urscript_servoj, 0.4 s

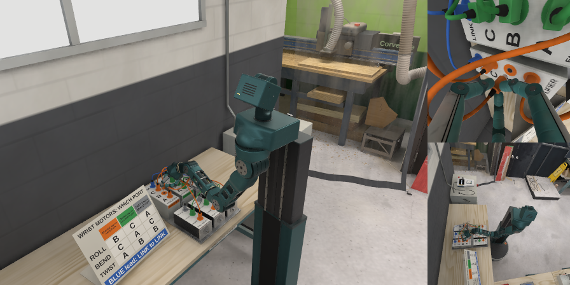R joints 90 25 85 9 -44 -155, 153 -599 172, 43 -44 -79, 34 89 -32, 14, tips 0 -18 152, 9 5 148, -16 9 152. Torso joints 757. Base. Camera 852 757 1252, -54 -69 -48, -78 62 -2
servoj([1.5749, 0.4354, 1.4790, 0.1644, -0.7643, -2.6973])
rq_move(230)
set_thumb([0.000, -0.018, 0.152])
set_index([0.009, 0.005, 0.148])
set_middle([-0.016, 0.009, 0.152])
set_torso([0.757])
set_base([0.000, 0.000, 0.0000])

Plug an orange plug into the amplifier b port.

servoj([1.5761, 0.4283, 1.4523, 0.1736, -0.7301, -2.7077])
rq_move(254)
set_thumb([0.000, -0.010, 0.148])
set_index([0.009, 0.006, 0.148])
set_middle([-0.006, 0.004, 0.148])
set_base([0.000, 0.000, 0.0004])
